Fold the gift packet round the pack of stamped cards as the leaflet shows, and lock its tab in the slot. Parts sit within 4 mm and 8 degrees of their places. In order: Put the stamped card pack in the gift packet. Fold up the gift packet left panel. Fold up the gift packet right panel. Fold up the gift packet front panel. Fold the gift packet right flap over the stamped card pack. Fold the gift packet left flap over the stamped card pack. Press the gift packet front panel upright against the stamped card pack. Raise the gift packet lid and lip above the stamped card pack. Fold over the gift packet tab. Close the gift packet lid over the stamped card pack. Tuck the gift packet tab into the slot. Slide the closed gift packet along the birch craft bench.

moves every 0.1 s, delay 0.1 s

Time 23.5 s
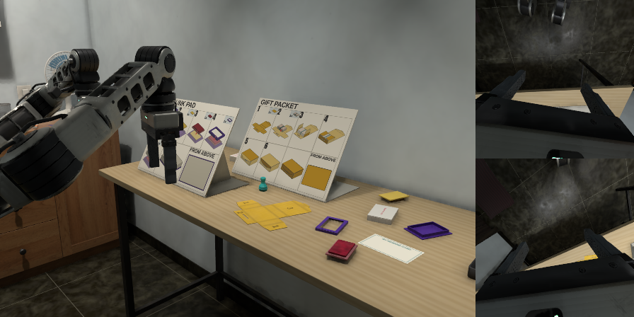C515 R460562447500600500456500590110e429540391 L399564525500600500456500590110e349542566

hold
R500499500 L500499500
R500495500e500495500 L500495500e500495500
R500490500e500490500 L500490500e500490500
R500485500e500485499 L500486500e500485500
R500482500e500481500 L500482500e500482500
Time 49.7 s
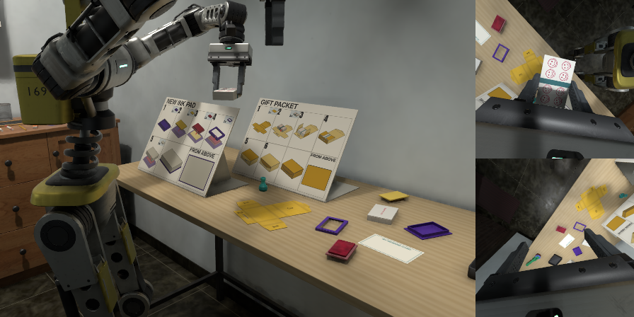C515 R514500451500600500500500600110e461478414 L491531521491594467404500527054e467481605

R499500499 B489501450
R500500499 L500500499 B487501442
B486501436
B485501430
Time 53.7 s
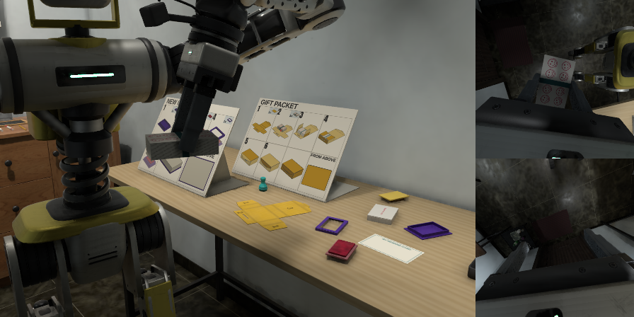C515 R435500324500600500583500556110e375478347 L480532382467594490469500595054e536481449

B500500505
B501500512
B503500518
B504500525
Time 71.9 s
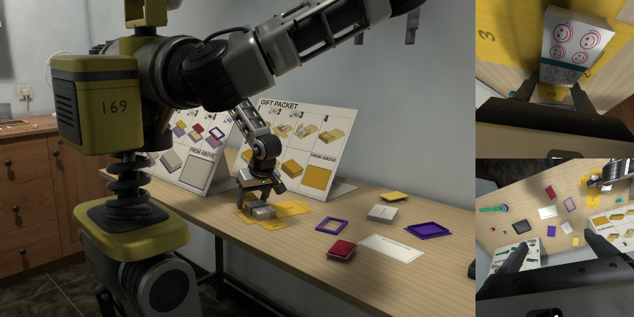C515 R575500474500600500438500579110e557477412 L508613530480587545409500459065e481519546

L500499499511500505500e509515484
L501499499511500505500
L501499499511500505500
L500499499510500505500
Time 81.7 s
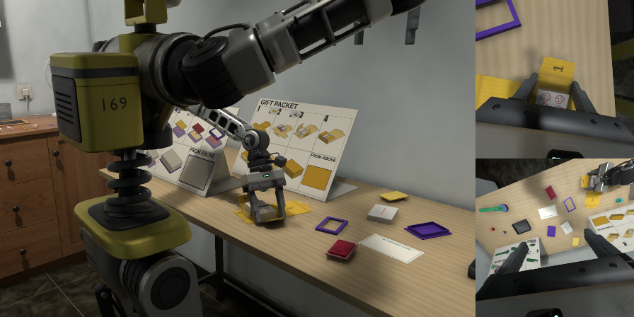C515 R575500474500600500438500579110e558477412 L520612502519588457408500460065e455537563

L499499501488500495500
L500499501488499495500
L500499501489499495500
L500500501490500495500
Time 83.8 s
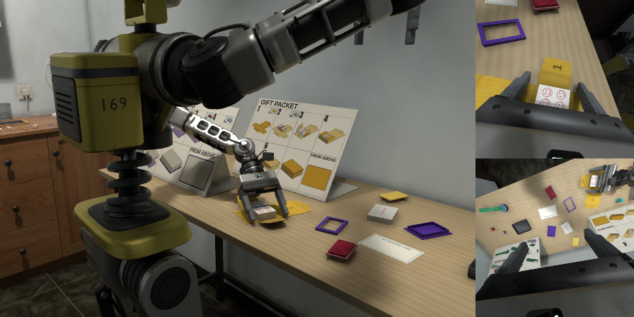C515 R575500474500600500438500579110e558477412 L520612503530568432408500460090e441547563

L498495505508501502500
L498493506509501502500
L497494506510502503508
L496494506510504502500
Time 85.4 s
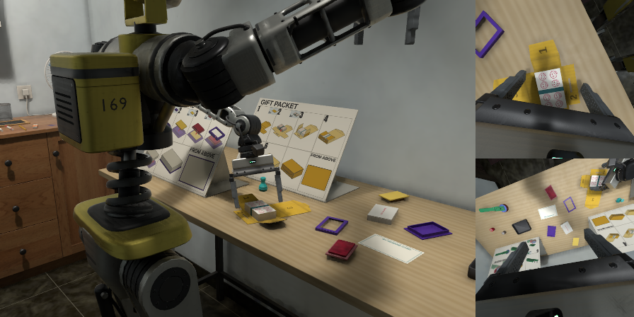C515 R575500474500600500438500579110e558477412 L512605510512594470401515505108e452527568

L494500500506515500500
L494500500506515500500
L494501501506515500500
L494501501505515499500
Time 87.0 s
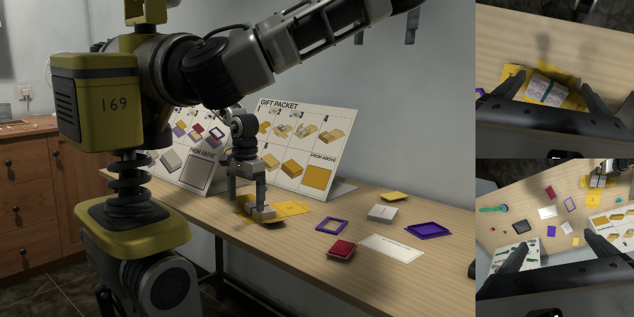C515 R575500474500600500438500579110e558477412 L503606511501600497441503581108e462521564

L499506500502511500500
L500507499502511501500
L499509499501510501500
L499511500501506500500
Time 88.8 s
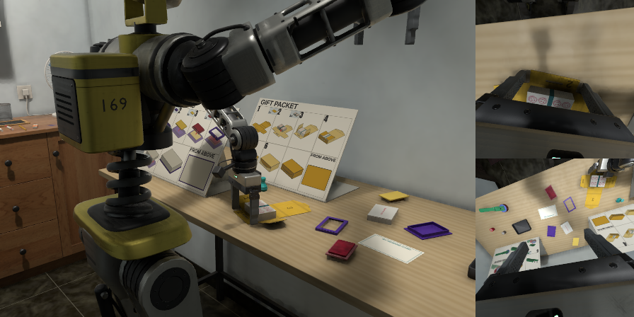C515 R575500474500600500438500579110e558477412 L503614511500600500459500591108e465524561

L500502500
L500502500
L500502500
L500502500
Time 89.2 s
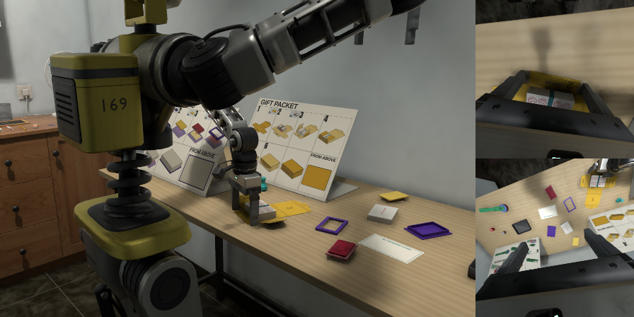C515 R575500474500600500438500579110e558477412 L503615511500600500459500591108e465524561

L500503500
L500500500
hold
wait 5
L500501500
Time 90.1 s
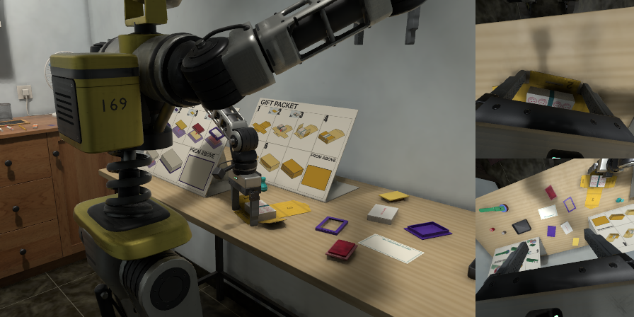C515 R575500474500600500438500579110e558477412 L503614511500600500459500591108e465524561

L500502500500501500500
hold
L500502500500500500497
hold
L500502500500500500497
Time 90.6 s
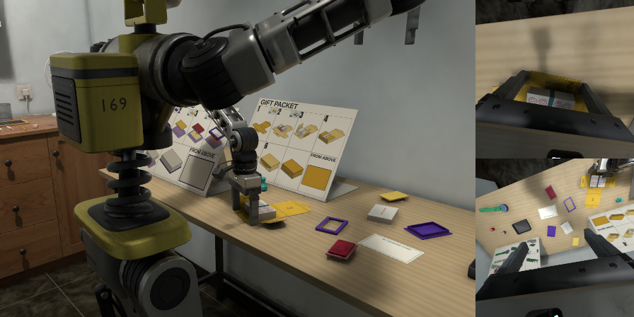C515 R575500474500600500438500579110e558477412 L503615511500600500460500591105e465524561

hold
L500501500500500500497
hold
L500501501500500500497
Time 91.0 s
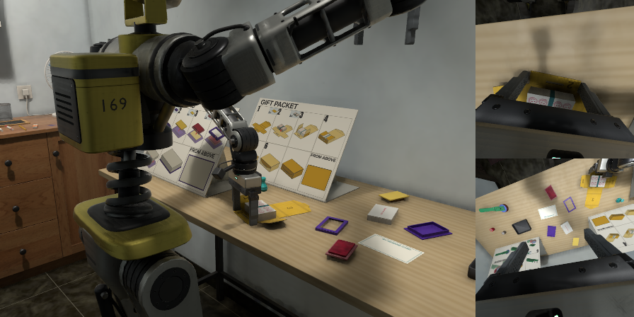C515 R575500474500600500438500579110e558477412 L503615511500600500460500592098e465524561

hold
L500501501500500500497
hold
hold
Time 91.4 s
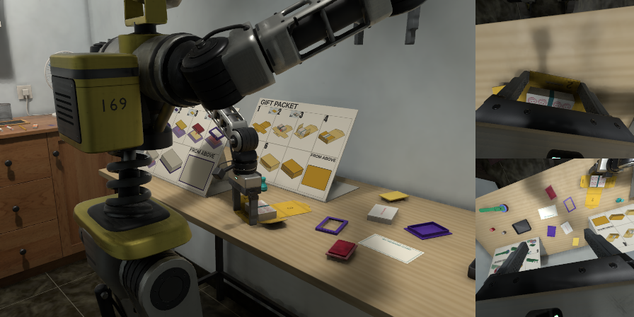C515 R575500474500600500438500579110e558477412 L503615511500600500460500592095e465524561

L500502500500500500496
L500502500500500500508
hold
L500501500
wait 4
L500501501499500503500
L500500501497500506500
L500499501497500508500
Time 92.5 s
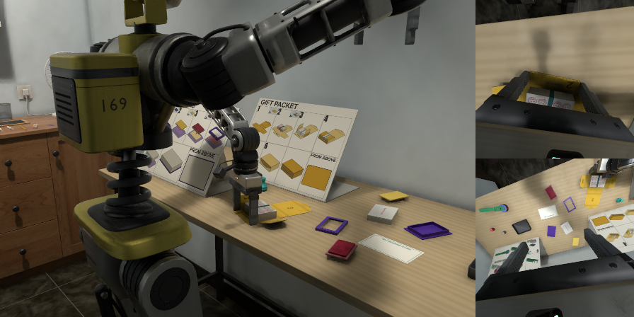C515 R575500474500600500438500579110e558477412 L503614511496600498460500592096e465524561

L500499500496500508500
L500498499496500509500
L500498499496500509500
L500498500495500510500
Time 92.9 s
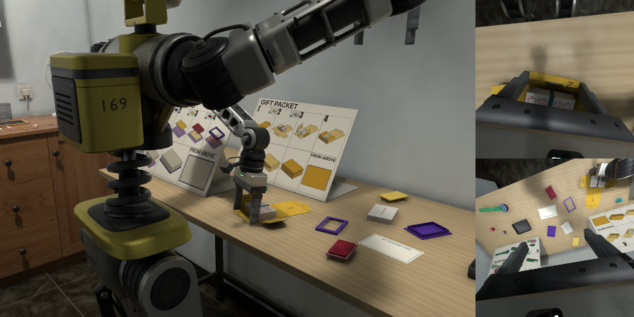C515 R575500474500600500438500579110e558477412 L503614511483598493460500592096e467525559

L500499501495500511500
L501499501495500511500
L501499500495500511500
L501498500495500511500
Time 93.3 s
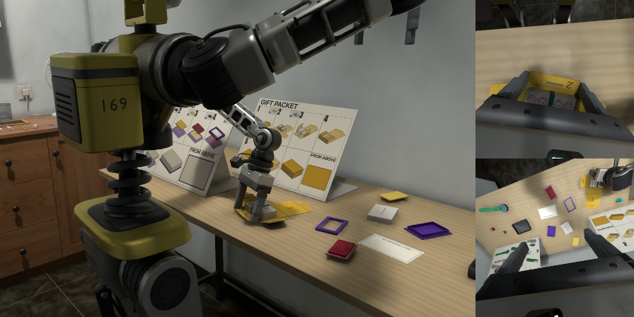C515 R575500474500600500438500579110e558477412 L503613511467593486460500592096e469528557

L500498500495500512500
L501499500495500512500
L501499500495500512500
L501498500495500511500
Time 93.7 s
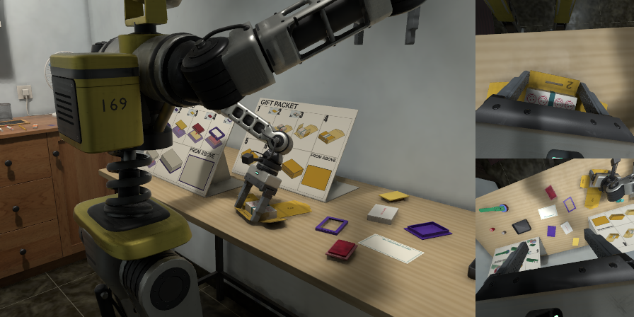C515 R575500474500600500438500579110e558477412 L503612511451585479460500591096e473532552

L500498501495500511500
L500499500495500511500
L501500500495500511500
L501499500495501511500
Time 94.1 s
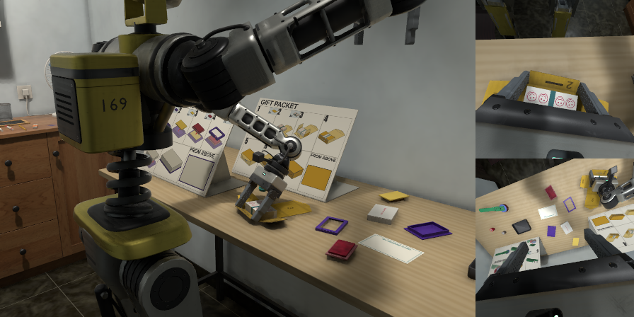C515 R575500474500600500438500579110e558477412 L504612512438574472459500591095e477536545

L501499501496501510500
L501500501496500509500
L501500501496500508500
L501500500497500508500
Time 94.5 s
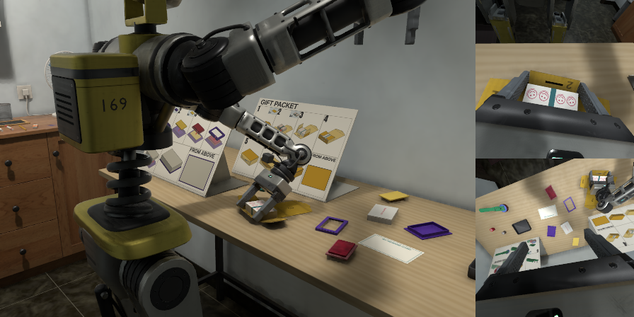C515 R575500474500600500438500579110e558477412 L504611512429563468460501592095e481541536

L500500500498500507500
L500499500498500504500
hold
L500500500
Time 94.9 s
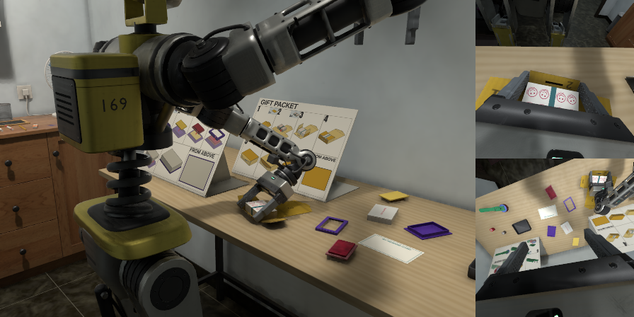C515 R575500474500600500438500579110e558477412 L504611512425557467460501591095e483543529

hold
L500500499
L500500497
L500500495
L500500494
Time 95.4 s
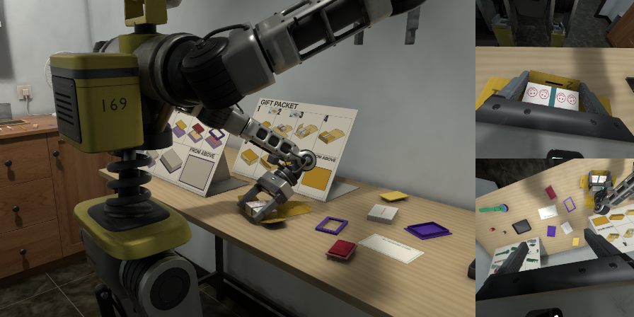C515 R575500474500600500438500579110e558477412 L504611511425557467460500591095e483543529

L500500493
L501500492
L501500491
L500500490
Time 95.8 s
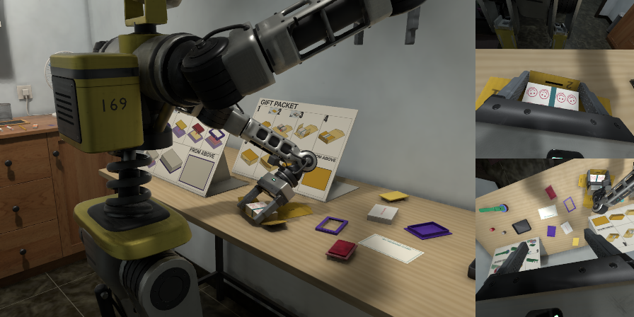C515 R575500474500600500438500579110e558477412 L505611508425557467460500591095e483543529

L500500491
L500500492
L500500492
L500500492
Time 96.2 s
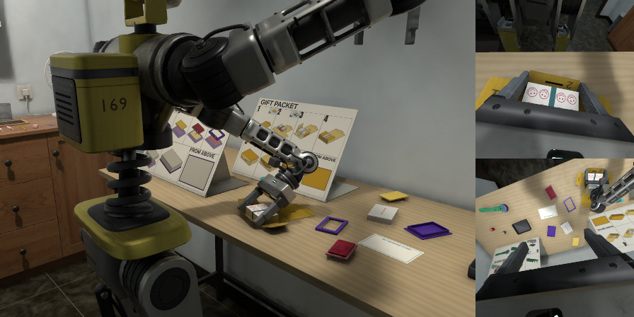C515 R575500474500600500438500579110e558477412 L505611504425557467460500592095e483544528

L500500494
L500500497
L500500499
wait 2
L500500500500501500514
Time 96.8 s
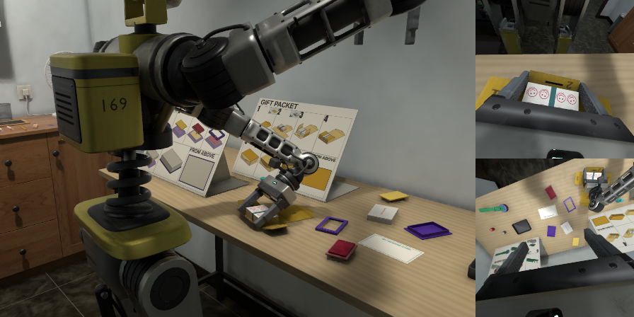C515 R575500474500600500438500579110e558477412 L505611502425557467460500591095e483544528

hold
L500500500500500500500
hold
hold
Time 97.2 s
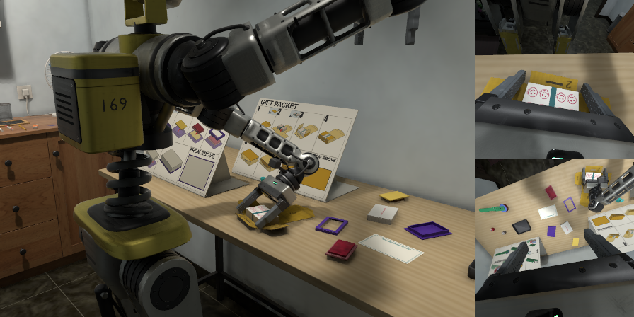C515 R575500474500600500438500579110e558477412 L505611502425557467460500592109e484544528

hold
R497507500500504501496e499499495 L502496501502499497500
R493514500500507501500e499498491 L504492502505498494500
R491518500501509501500e498498488 L505489502506498493500
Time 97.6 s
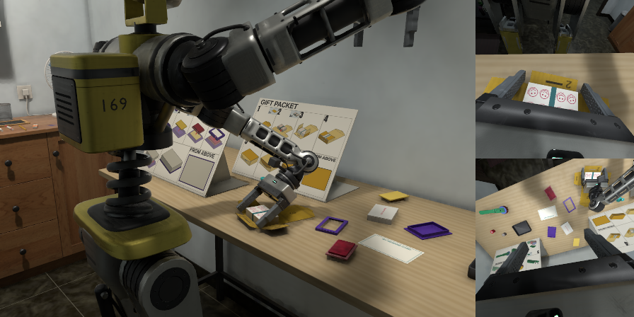C515 R574503474499600500442500582106e557477410 L505610503428562468459499591109e483541532

R490520500501510502496e498499488 L504489501506497493496
R490521500501511502500 L504490501506496493500
R489522500501511502496 L504492502506494493496
R488524500501512503500 L503495502506492493500e493485518
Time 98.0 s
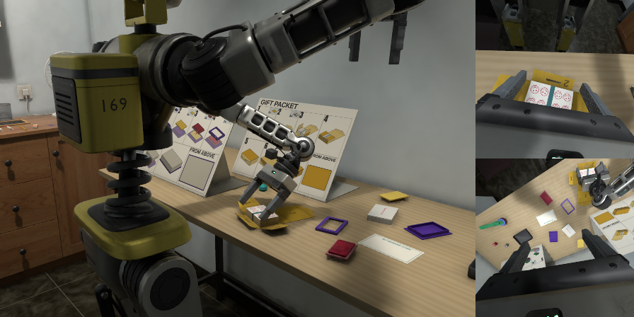C515 R570512474497600502456497590098e557478405 L507606503437572470453495588101e480535541

R488525500501513503496 L503496503506490494496
R488525501501513502500 L503498503506489495500
R487526501501513502496 L503499503506488494496
R486527500501514503500 L503498503506488493500
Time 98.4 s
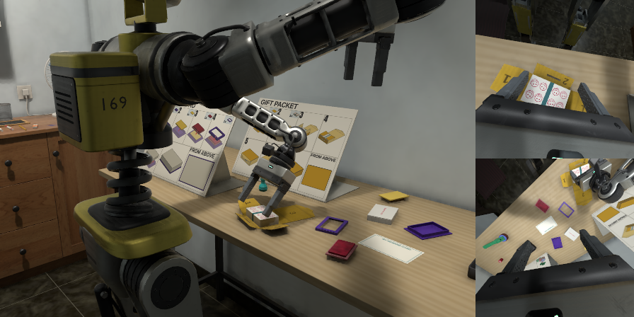C515 R564523474494600504474495596090e559481402 L508605504448580468439492579093e477530548

R486528500501514503496 L503497503506488493496
R486529501501514503500e501506494 L503498503506488494500
R486529501501515503496 L503498503506488494496
R485529501501515503500 L503498504507488493500
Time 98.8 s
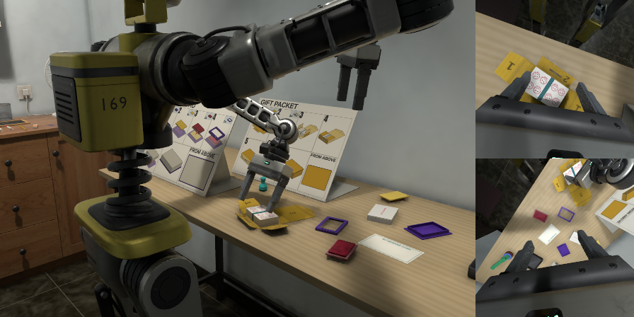C515 R558535475491599507495493600082e559485399 L510604506462587468426492566085e472526554

R485529501501515502496 L503498504507487493496
R485530500501516503500 L503498504507487493500
R486530500501516503496 L503498504506487493496
R486531500501515503500 L503498504505487494500
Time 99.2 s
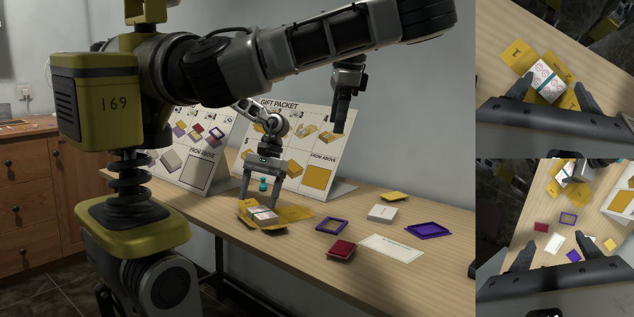C515 R552548475489599510519492598074e561489397 L511603507478593471414495550077e468522559

R485531501501515503496 L502499503503486494496
R485531501501516503500e501506501 L502500503501485495500e489493509
R485530501501516503496 L501501502498485495496
R486529501501515502500 L501501502497485496500
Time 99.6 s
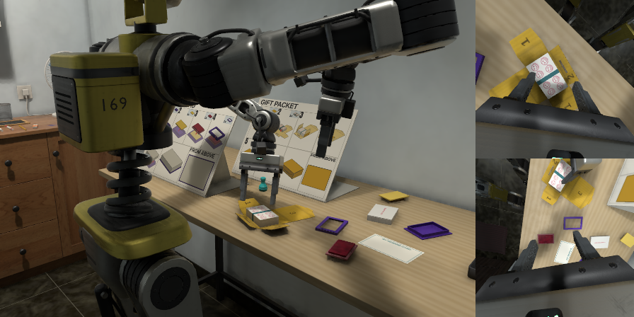C515 R546561475488598514541492591066e561493397 L512603508492595470405501531069e463519563

R486530501501515502496 L500501502497485496496
R486530500501515503500 L500501503498485495500
R486530500501515503496 L500501503498485495496
R486529500501515502500 L501501502497486496500
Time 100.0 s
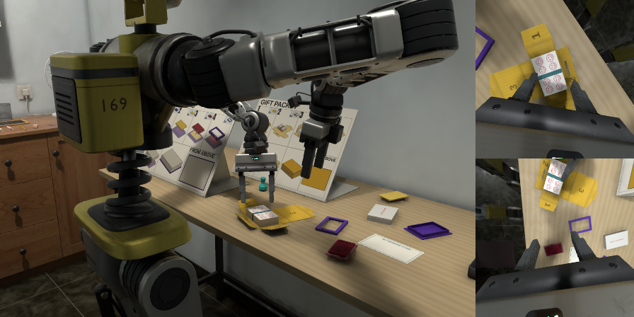C515 R540574476488598518560493579058e563497399 L512603509505594466401509508061e457519567

R486528500501515502496 L501501502497486496496
R487527500501514503500 L500501503498486496500
R488527500501514503496e503511509 L500501503498486496496
R489527501501513502500 L500501503498487496500
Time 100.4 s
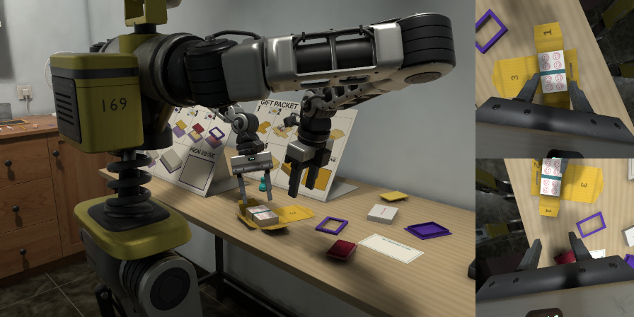C515 R534586476488597522576495565050e564503402 L512603511518592465402514487053e452520569

R490528502501512502496 L500500502497488496496
R491529502501511503500 L500501503498488497500
R492529502501510503496 L501501503498488497496
R493529503501508503500 L501502502498489497500
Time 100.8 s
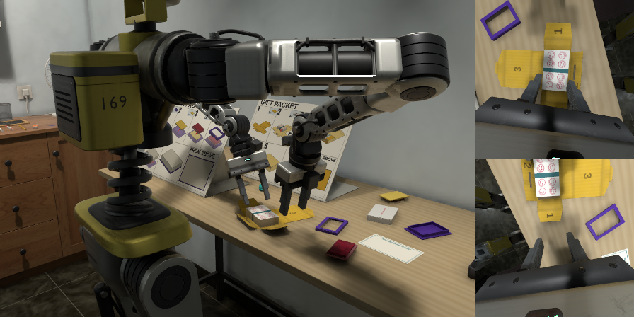C515 R530598476489596525586497551042e565511406 L512604512529590466407519470045e447521571

R494528504502508503496 L500503501497490497496
R495526504502507503500e499518507 L500504501496492498500
R495523502501506502496 L499504500496493498496
R497514501 L500503501
